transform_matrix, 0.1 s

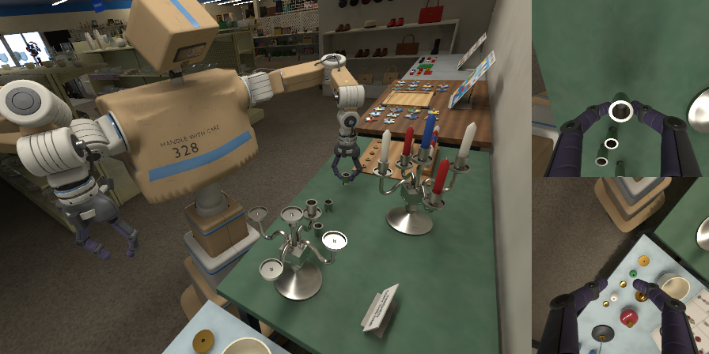R 288 -324 262, 0 0 -100, 62 78 0, 36, tips 0 -27 146, 0 26 146. L 302 438 79, 1 0 -100, 95 32 1, 23, tips 0 21 145, 0 -19 145. Base. Camera 799 -281 637, -70 49 -53, 63 77 -12
right matrix: -0.782 0.624 0.004 0.288 0.624 0.782 0.002 -0.324 -0.002 0.004 -1.000 0.262; gripper: 0.036; thumb: 0.000 -0.027 0.146; index: 0.000 0.026 0.146
left matrix: -0.320 0.947 0.008 0.302 0.947 0.320 -0.002 0.438 -0.004 0.007 -1.000 0.079; gripper: 0.023; thumb: 0.000 0.021 0.145; index: 0.000 -0.019 0.145
base: 0.000 0.000 0.000

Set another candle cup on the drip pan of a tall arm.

right matrix: -0.782 0.624 0.004 0.288 0.624 0.781 0.004 -0.325 -0.001 0.005 -1.000 0.262; index: 0.000 0.027 0.146
left matrix: -0.433 0.901 -0.002 0.306 0.901 0.433 -0.003 0.406 -0.002 -0.003 -1.000 0.109; gripper: 0.008; thumb: 0.000 0.005 0.139; index: 0.000 0.003 0.136
